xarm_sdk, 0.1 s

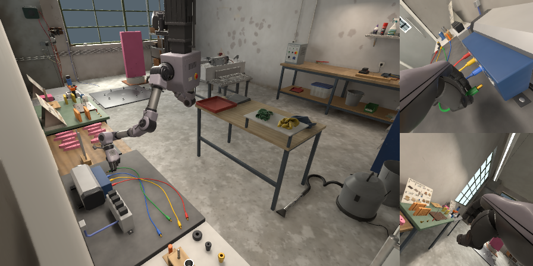R 538 -275 385, 66 -1 -75, 75 1 66, 37, tips 15 21 125, 23 73 125, 5 73 125, -11 40 66, -27 38 59. L 214 604 57, 2 5 -100, 91 -42 0, 8, tips 15 -35 124, 22 -59 125, 5 -56 125, -12 -43 55, -28 -40 50. Base. Camera -829 1405 989, 38 -79 -48, -90 -44 1
right.set_servo_cartesian([538.2, -275.2, 385.0, 138.9, 0.8, 90.2])
right.set_gripper_position(327)
right.move_thumb(15.1, 20.9, 124.5)
right.move_index(22.8, 73.0, 125.5)
right.move_middle(5.0, 72.7, 125.0)
right.move_ring(-11.3, 40.0, 66.2)
right.move_little(-27.0, 37.6, 59.3)
left.set_servo_cartesian([213.5, 604.0, 57.0, -179.8, -3.3, 65.2])
left.set_gripper_position(71)
left.move_thumb(15.1, -34.6, 123.9)
left.move_index(21.5, -59.4, 125.0)
left.move_middle(5.0, -55.9, 125.1)
left.move_ring(-11.8, -42.6, 55.4)
left.move_little(-27.8, -40.4, 50.3)
base.move(0.0, 0.0, 0.0)

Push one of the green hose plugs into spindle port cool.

right.set_servo_cartesian([538.3, -275.3, 385.2, 138.9, 0.7, 90.2])
right.set_gripper_position(332)
right.move_thumb(14.6, 20.4, 124.6)
right.move_index(22.4, 73.2, 125.5)
right.move_middle(5.0, 72.9, 125.1)
right.move_ring(-11.3, 40.0, 66.5)
right.move_little(-27.0, 37.6, 58.6)
left.set_servo_cartesian([219.2, 613.5, 56.3, -180.1, -2.7, 63.1])
left.set_gripper_position(0)
left.move_thumb(17.0, -52.1, 117.5)
left.move_index(20.5, -50.4, 122.0)
left.move_middle(5.0, -47.3, 121.0)
left.move_ring(-11.6, -42.7, 55.3)
left.move_little(-27.5, -40.1, 50.5)
base.move(0.1, 0.1, 0.0)
